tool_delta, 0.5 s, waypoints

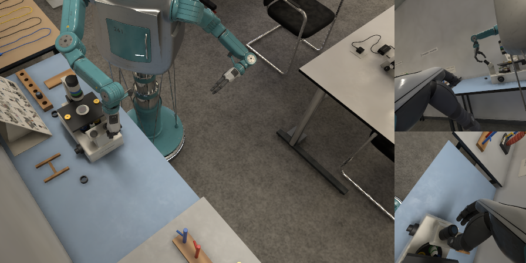R -299 1222 815, -41 81 43, 21 54 -82, 43, tips 16 18 124, 22 75 125, 4 75 126. L 166 1321 1127, -68 67 -28, 22 55 80, 96, tips 15 12 123, 21 -106 124, 4 -106 125. Base. Camera 1471, 5 84 54, 100 -6 0

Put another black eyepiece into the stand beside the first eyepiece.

R410449503486498477499t499500500i500500500m500500500 L500500500499499500500 B500500500
